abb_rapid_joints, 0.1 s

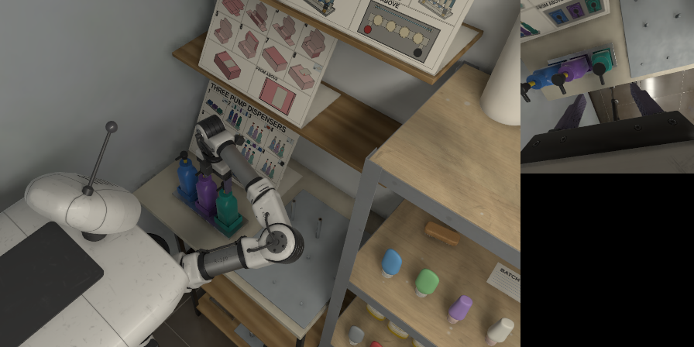R joints 51 110 -65 122 -60 99 -101, 581 102 279, 0 0 -100, -2 -100 0, 80. Torso joints 591. Base. Camera 6 -603 1423, 46 43 -78, 67 -74 -1
MoveAbsJ [50.6,109.7,-65.1,121.6,-60.1,99.0,-101.2], vmax, fine, tool0;
g_MoveTo 79.6;
Set_torso [591.4];
Set_base [0.0,0.0,0.0];

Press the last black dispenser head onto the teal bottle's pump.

MoveAbsJ [54.3,111.2,-59.3,125.7,-54.5,100.0,-98.5], vmax, fine, tool0;
g_MoveTo 81.8;
Set_torso [590.5];
